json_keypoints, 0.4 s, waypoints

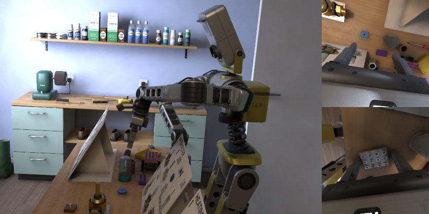R 271 111 12, 0 0 -100, 94 34 0, 78. L 480 176 213, 24 -1 -97, -4 -100 0, 90. Base. Camera 461 1596 706, -7 -97 -23, -100 5 6
{"right": {"points": [270.8, 111.3, 132.1, 224.8, 94.6, 12.0, 317.0, 128.2, 12.1]}, "left": {"points": [451.4, 177.1, 329.5, 477.9, 120.6, 213.1, 482.5, 230.6, 212.8]}, "base": [0.0, 0.0, 0.000]}

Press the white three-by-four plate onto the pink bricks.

{"right": {"points": [271.4, 111.8, 132.1, 237.4, 99.4, 12.1, 305.5, 124.2, 12.1]}, "left": {"points": [451.3, 176.9, 329.4, 477.9, 120.5, 213.0, 482.4, 230.5, 212.9]}}
